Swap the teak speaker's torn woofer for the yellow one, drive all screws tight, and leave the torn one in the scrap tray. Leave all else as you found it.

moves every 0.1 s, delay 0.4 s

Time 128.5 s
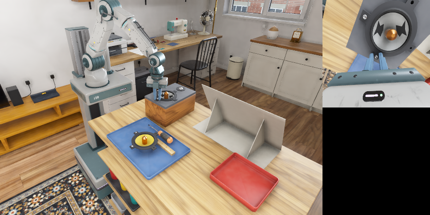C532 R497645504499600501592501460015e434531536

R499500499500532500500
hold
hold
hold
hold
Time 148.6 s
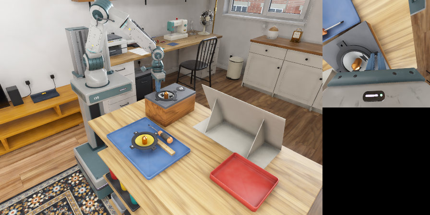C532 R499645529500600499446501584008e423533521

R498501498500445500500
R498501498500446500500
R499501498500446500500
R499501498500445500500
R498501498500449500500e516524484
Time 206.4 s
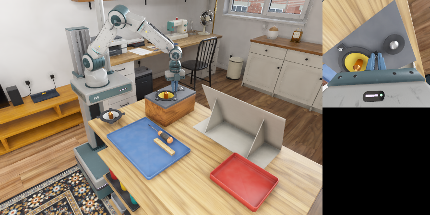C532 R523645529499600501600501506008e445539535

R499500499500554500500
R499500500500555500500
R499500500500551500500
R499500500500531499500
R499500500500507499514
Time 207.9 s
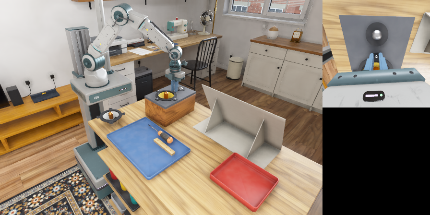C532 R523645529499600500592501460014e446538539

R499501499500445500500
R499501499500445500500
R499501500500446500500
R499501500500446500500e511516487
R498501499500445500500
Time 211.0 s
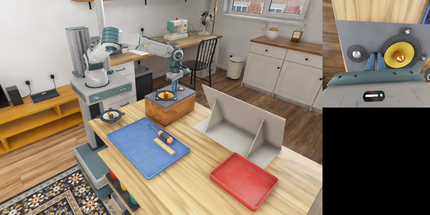C532 R525645529501600500421501438009e438558503

R498501499500555500500e518495522
R498501499500555500500
R498500499500554500500
R498500499500554500500
R498500500501555500500
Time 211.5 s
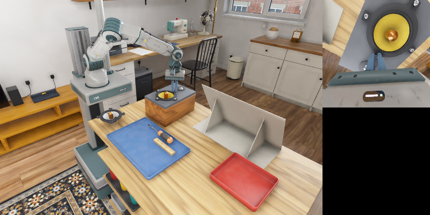C532 R524645528501600499412502547008e439550511

R499500500501555500500e518500521
R499500500500555500500
R499501499500555500500
R498501499500554500500
R498500499501554500500
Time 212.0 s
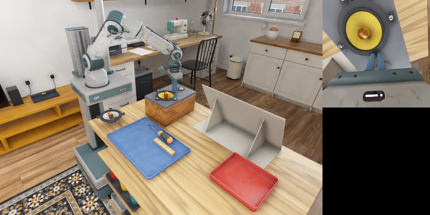C532 R524645528500600499485501599008e441544521

R499500499501555500500e517503519
R499500500500555500500
R499500500500554500500
R498500500500554500500
R498500499500555500500
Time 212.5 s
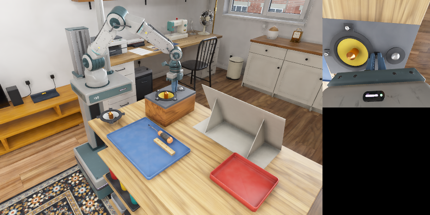C532 R523645528499600500578501563008e444540530

R498500499500555500500e516505519
R498500499500554500500
R498500500500554500500
R499500500500555500500
R499500500500555500500
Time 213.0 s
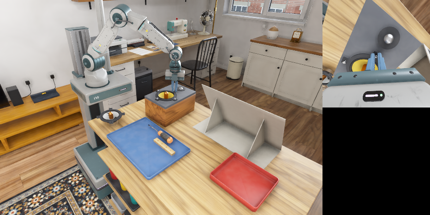C532 R523645529499600501589501455008e446538539

R499500499500551500500
R499500499500531500500
R499500499500507500515
R499500499500479499506
R498500499500456500500e506508491
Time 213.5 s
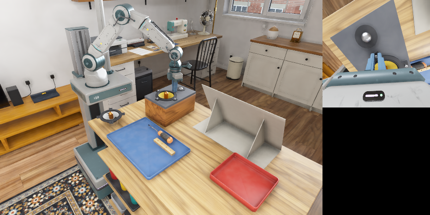C532 R524645529500600501517501401008e449538548

R497501498500446500500
R498501498500445500500
R499501500500445500500
R499501500500445500500
R499501498500446500500
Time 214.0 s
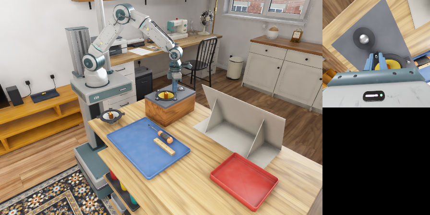C532 R524645530500600501542501409014e447537544

R499501498500446500500e509513486
R499501499500445500500
R499500498501445500500
R498500499500445501500
R498501499500445500500
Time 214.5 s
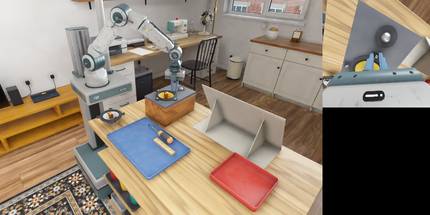C532 R523645529499600500600501501014e445539535

R499501500500445500500
R499501499500446500500e511517487
R499501499500446500500
R499501498500445500500
R498501499500445501500
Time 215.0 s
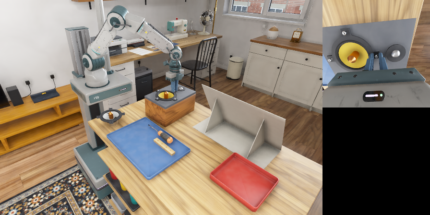C532 R523645528499600499558501581014e443541526

R499501499500446500500
R499501499500446500500e512520487
R498501499500445500500
R499501499500445500500
R499501500500445500500
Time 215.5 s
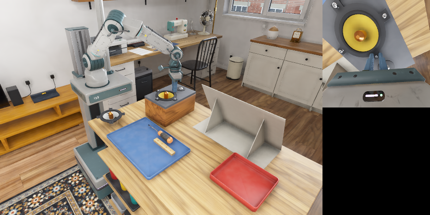C532 R524645528500600498459501591014e441546517

R498501499500445500500
R498501499500445500500e514523491
R499500499500446500500
R499501499500446500500
R499501499500445500500
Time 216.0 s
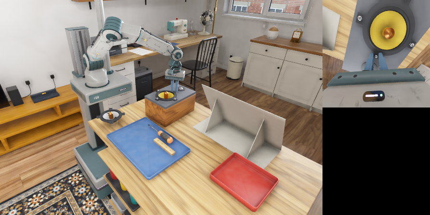C532 R525645529501600499401501511014e439553508

R498501499500449500500e516522496
R499501499500468500500
R499501499
hold
hold
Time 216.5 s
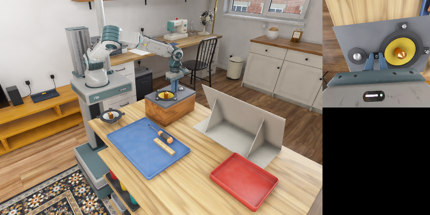C532 R524645529501600500440501420014e438562500

hold
hold
R498500499500523500493
R498500499500546500500
R499500500500554500500
R499500499501555500500e517493520
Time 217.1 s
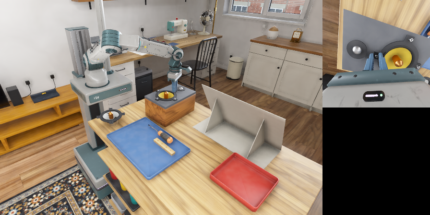C532 R524645529501600500456501410014e438563499

R499500499500555500497
R498500499500555500500
R498500499500555500500e517494522
R498500499500555500500
R498500499500554500500
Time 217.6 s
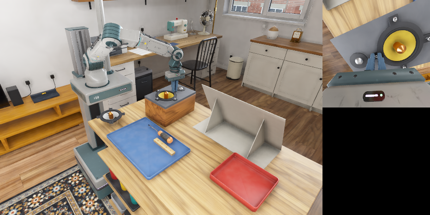C532 R525645529501600500403501475008e439555506

R498500499500554500500
R498500499500555500500e518497522
R498500499500555500500
R498500499500555500500
R498500499500555501500
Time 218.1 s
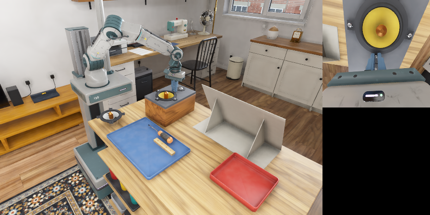C532 R524645528501600499430501571008e440548515

R498500499500554500500
R498500499500554500500
R498500499501555500500e517503520
R498500500501555500500
R498500500500554500500
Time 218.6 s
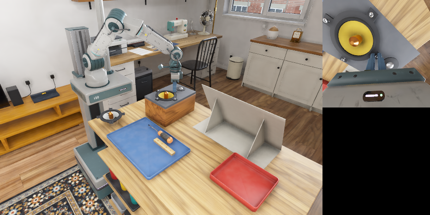C532 R524645528499600499527501596008e442542525

R499500500500554500500
R499500500500555500500
R499500500500555500500e517505519
R499500500500555500500
R499500500501554500500
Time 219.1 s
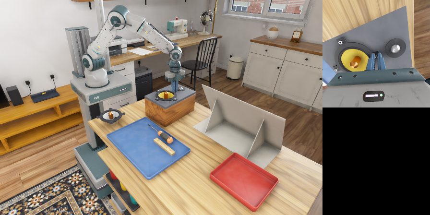C532 R523645528499600500599501516008e445539534

R499500500500554500500
R499500500500555500500
R499500500500555499500
R499500500500551499500
R499500500500531500500
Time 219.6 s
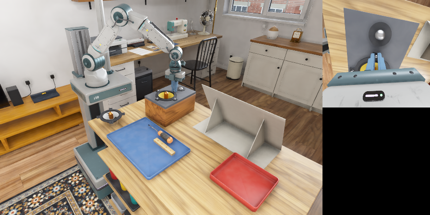C532 R523645529499600501571501430008e447538542

R499500499500507500507
R499500499500478500500
R499500499500455500500e506509490
R499500500500446500500
R499500500501445500500
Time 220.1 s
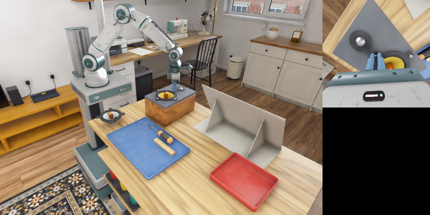C532 R524645529500600501499501400008e449537548

R499500500501445500500
R498501498500445500500
R498501498500445500500
R499501499500445500500e508512486
R499501499500445500500
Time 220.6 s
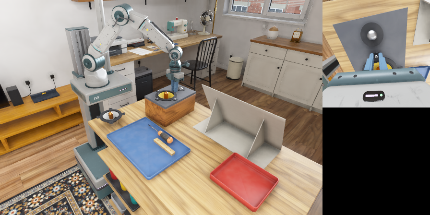C532 R524645530500600501575501434015e446538540

R498501498501446500500
R498501499501446501500
R499500499500445500500
R499500499500445500500
R498501499500445500500
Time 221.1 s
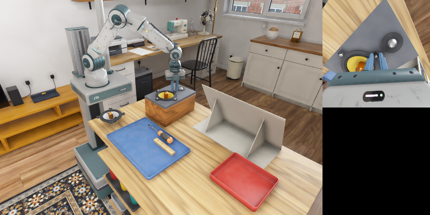C532 R523645529499600500595501532015e444540531

R499501499500445500500e511517486
R499501499500445500500
R499501499500446500500
R499501499500446500500
R499501499500445500500
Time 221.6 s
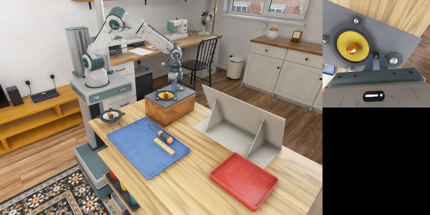C532 R524645528499600499520501598015e442543522

R499502498500445500500e513522488
R498501499500445500500
R498501499500446500500
R498501499500446500500
R499501499500445500500e515524491
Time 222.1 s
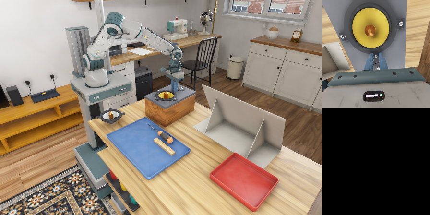C532 R524645528501600499419501559015e440550512

R499501499500445500500
R499501499500445500500
R499501500500445500500
R498501499500449500500e517522497
R498501499500469500500
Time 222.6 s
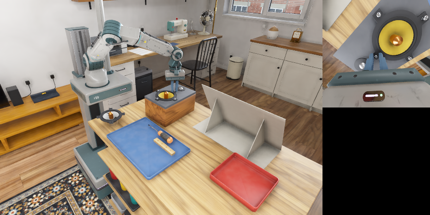C532 R525645529501600500405501470015e438558504

R499501499500489500500
hold
hold
hold
hold
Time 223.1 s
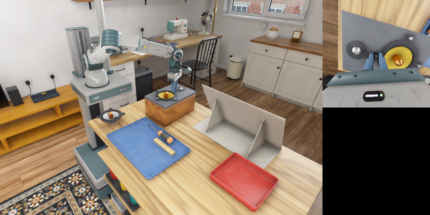C532 R524645529501600500456501410015e438563499

R499501499501524500493
R499500499501547500500
R499500499500554500500e518491521
R499500499500554500497
R499500499500555500500
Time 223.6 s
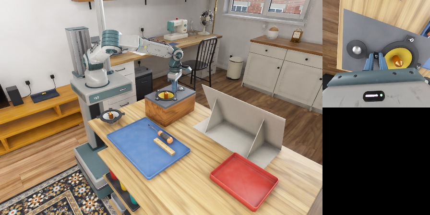C532 R524645529501600501444501417010e438562500

R499500499500555500500e519493523
R499500499500555500500
R499500499500555500500
R499500499500555500500
R499500499500555500500e518497522
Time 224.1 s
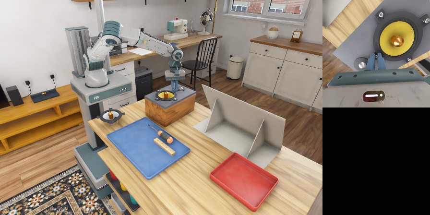C532 R525645529501600500400501506008e439554507

R499500499500554500500
R499500499500552500500
R499500499500539500500
R499500499500525500500
R499501499500519500500
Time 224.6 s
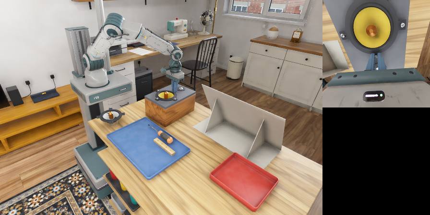C532 R524645528500600499464501593008e441547516

R499501499500518500500
R499501499500518500500
R498501499500521500500
R499501499500533500500e515504513
R499501499500547500500
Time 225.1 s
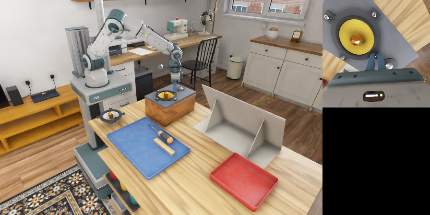C532 R524645528499600499507501600008e442544522

R499500500500554500500
R499500500500555500500
R499500500500554499500
R499500500500554499500
R499500500500555500500e516505520
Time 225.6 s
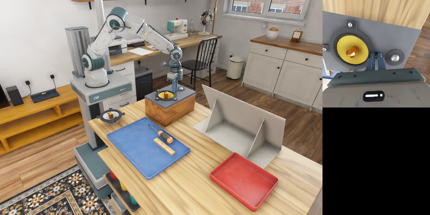C532 R523645528499600499571501570008e444541528

R499500499501552500500
R499500499501539500500
R499500499500526500500
R500500499500519500500
R500500500500518499500
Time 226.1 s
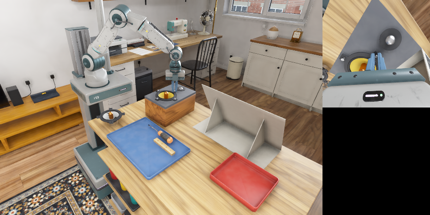C532 R523645529499600501597501476008e446539536

R500500500500518499500
R500500500500520500500
R499500500500533500500
R499500500500547499500
R499500500500553499500
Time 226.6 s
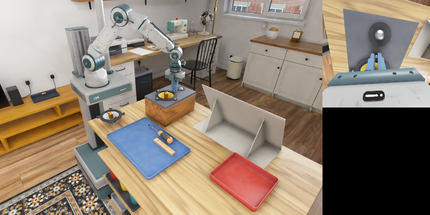C532 R523645529500600501579501438008e447538540

R499500499500551500500e515508518
R499500499500532500500
R499500499500507500507
R499500500500478500500
R498501499500456500500
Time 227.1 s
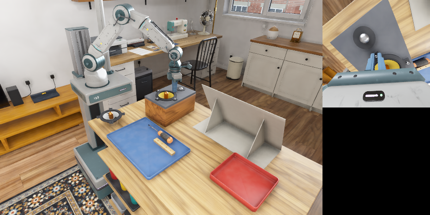C532 R524645529500600501508501400008e449538547

R498502499501447500500
R498502499501445500500
R499501499500445500500
R499500499500445500500e508510487
R499501499500445500500
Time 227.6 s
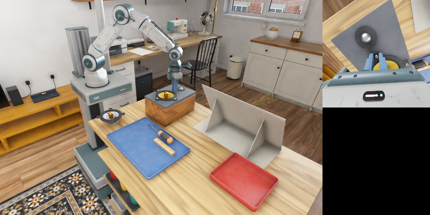C532 R524645530500600501551501414015e448538544

R498501497500445500500
R498501499500445500500
R499500499501446500500
R499501499501446500500
R499501499500445500500e509516487
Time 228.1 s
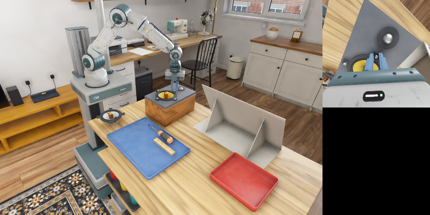C532 R523645529499600500600501501015e445539535

R499501499500445500500
R499501498500445500500
R499501499500445500500
R498501500500446500500
R498500499500446500500e511518487
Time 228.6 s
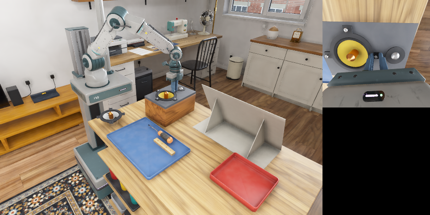C532 R523645528499600499550501587015e442542525

R498500499500445500500
R499501498500445500500
R499501500500445500500
R499501499500446500500
R499501499500446500500e514522490
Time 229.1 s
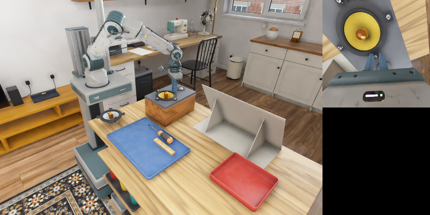C532 R524645528500600499450501587015e440547516

R499501499500445500500
R498501499500445500500
R498500499500445500500
R498500499500445500500e515523493
R499501499500446500500
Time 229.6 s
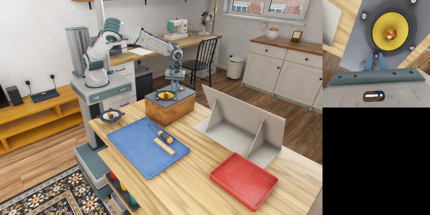C532 R525645529501600499400501500015e439554507

R499502499500450500500
R499501500500468500500
hold
hold
R499501498501500500500
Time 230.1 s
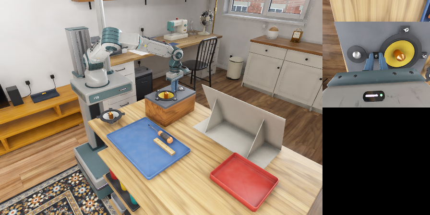C532 R524645529501600500447501415015e438562500

hold
hold
R498501500500523500493
R498501499500547500500e517494518
R499500500500555500497
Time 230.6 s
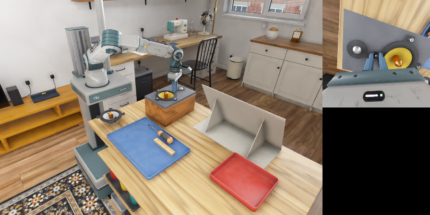C532 R524645529501600501456501410015e438563499

R499500499500555500500
R499500499500554500500e518492522
R499500499500552500500
R499500499500540500500
R498500499500526500500
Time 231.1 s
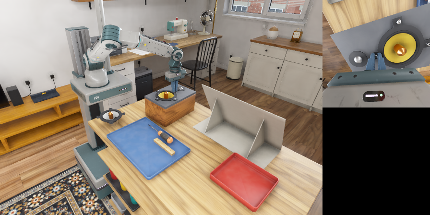C532 R525645529501600500406501466008e439557504

R498500499500519500500
R498500499500518500500
R498500500500518500500
R498500500500520500500e517505511
R498500500500533500500
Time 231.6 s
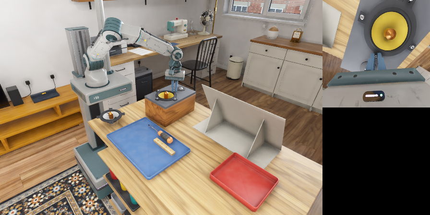C532 R525645528501600499406501535008e439552510

R498501500501544500500
R498500500501538500500
R498500500500526500500
R498500500500519500500
R498501500501518500500
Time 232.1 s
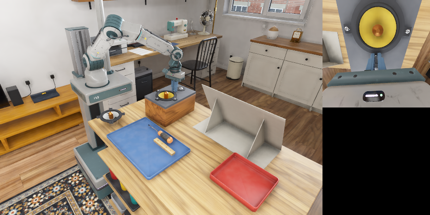C532 R524645528501600499442501582008e440548514

R498501500501518501500
R498501500500518501500
R498501500500517500500
R498501500500517500500
R498501500501518500500e515507508
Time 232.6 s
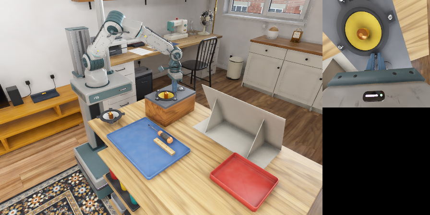C532 R524645528500600499474501596008e441546518

R498501500501518500500
R498501500500518500500
R498501500500520500500
R498501500501533500500
R498501500501544500500
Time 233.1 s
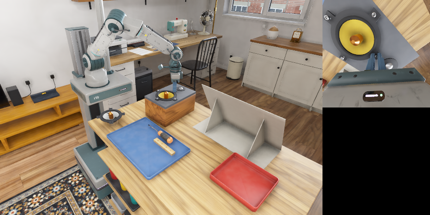C532 R524645528500600499511501599008e442544521

R498501500500538500500
R498501500500526501500
R499501500501519500500
R499501500501518500500
R499501500500518500500e514508508
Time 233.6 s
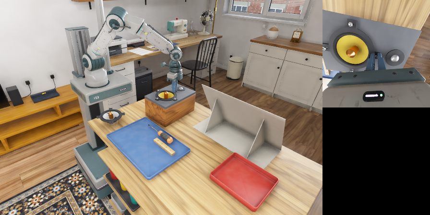C532 R523645528500600499564501577008e443541527

R499500500500520500500
R499501499501533500500
R499501499501544500500
R499501499500538500500
R499500499500526500500
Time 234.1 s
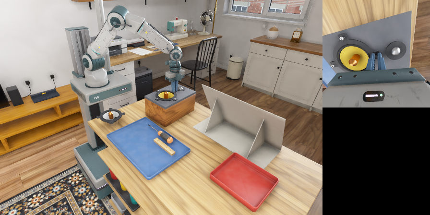C532 R523645528499600500587501548008e444540530

R499500500500519500500
R499500500500518500500
R499500500500518500500
R499500500500520500500
R499500500500533499500
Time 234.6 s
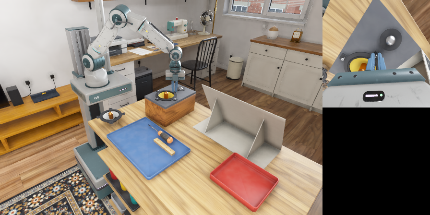C532 R523645529499600500599501490008e445539536

R499500500500545499500
R498500500501538500500e514507513
R498500500501525500500
R498500500500519500500
R498500500500518500500
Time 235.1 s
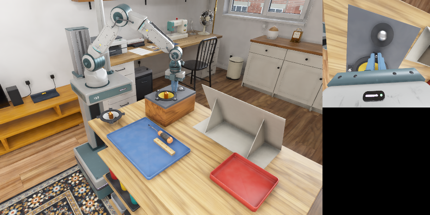C532 R523645529500600501579500438008e447538541

R498500500500518500500
R498500500500520500500
R498500500501533500500
R498500500501543500500
R499500500500530500500
